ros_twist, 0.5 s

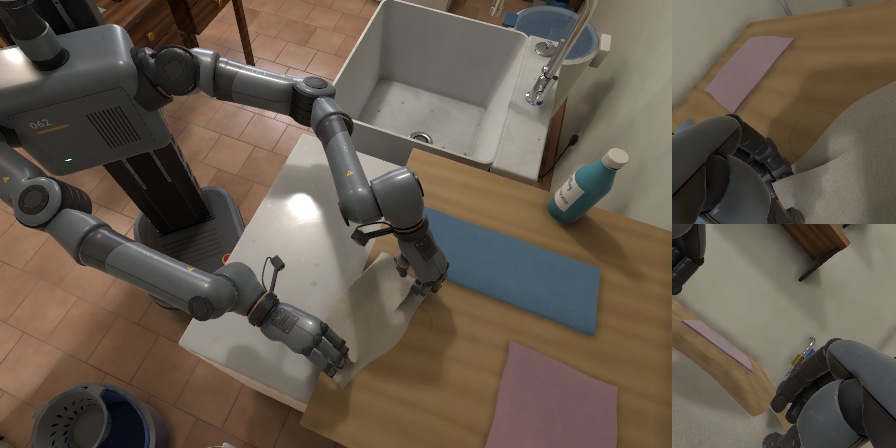R 732 314 922, 56 36 -74, 61 42 67, 19, tips 17 29 123, 25 64 125, 6 65 124, -14 65 121. L 658 511 924, -8 -3 -100, -92 -38 9, 18, tips 17 -30 124, 25 -64 124, 6 -64 124, -14 -64 121. Camera 852 262 1665, -43 19 -88, 38 92 1

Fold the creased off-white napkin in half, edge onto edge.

right_twist: {linear: {x: 0.002, y: 0.002, z: 0.003}, angular: {x: 0.00, y: -0.01, z: 0.00}}
right_gripper: {position: 0.025}
right_thumb: {thumb_x: 0.000, thumb_y: -0.005, thumb_z: 0.000}
right_index: {index_x: 0.000, index_y: 0.004, index_z: 0.000}
right_middle: {middle_x: 0.000, middle_y: 0.004, middle_z: 0.000}
right_ring: {ring_x: 0.000, ring_y: 0.003, ring_z: 0.000}
left_twist: {linear: {x: 0.008, y: 0.005, z: 0.004}, angular: {x: -0.02, y: 0.03, z: 0.00}}
left_gripper: {position: 0.024}
left_thumb: {thumb_x: 0.000, thumb_y: 0.004, thumb_z: 0.000}
left_index: {index_x: 0.000, index_y: -0.005, index_z: 0.000}
left_middle: {middle_x: 0.000, middle_y: -0.004, middle_z: 0.000}
left_ring: {ring_x: 0.000, ring_y: -0.005, ring_z: 0.000}
